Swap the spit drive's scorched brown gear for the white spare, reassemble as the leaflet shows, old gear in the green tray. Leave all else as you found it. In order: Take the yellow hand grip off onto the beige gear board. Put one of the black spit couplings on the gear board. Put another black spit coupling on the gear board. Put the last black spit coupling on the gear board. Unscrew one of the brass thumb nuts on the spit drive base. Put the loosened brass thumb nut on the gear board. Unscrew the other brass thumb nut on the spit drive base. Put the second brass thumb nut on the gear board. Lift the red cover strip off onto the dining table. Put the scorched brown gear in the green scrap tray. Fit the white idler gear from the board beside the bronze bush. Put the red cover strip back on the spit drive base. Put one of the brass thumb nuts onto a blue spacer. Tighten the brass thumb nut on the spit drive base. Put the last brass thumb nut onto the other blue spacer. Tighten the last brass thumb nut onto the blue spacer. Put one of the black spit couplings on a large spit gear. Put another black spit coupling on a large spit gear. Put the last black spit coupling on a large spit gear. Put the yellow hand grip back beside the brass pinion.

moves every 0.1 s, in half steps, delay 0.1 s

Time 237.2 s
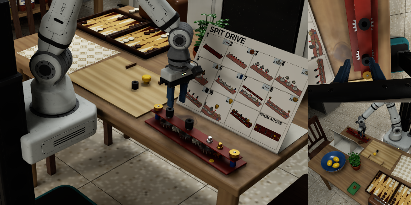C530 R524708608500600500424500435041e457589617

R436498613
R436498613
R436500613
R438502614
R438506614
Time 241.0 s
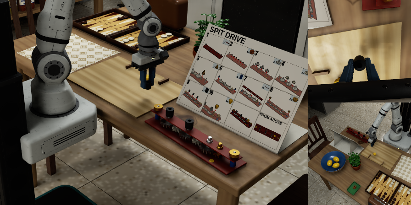C530 R503716646499600501424500435025e447586630

R570476383
R572478384
R572478384
R569478385
R569478385
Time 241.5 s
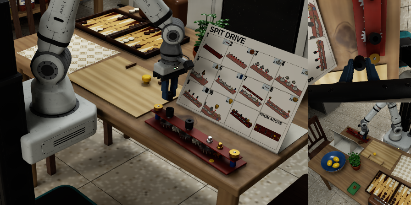C530 R523709614499600501424500435025e456588619

R572478384
R572478384
R572480384
R569480385
R567484389
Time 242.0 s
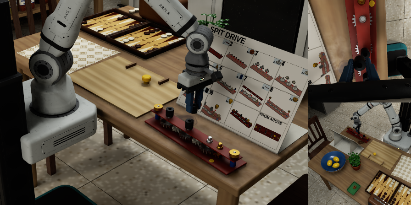C530 R541704585500600501424500435025e468594608

R556490410
R541496435
R521498468
R507500488
hold
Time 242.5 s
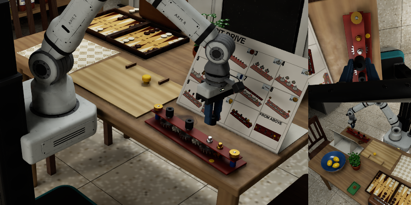C530 R550702571500600500424500435025e475599601

R500500500
R500502500
R499520502
R499542502
R500554500
R500554500
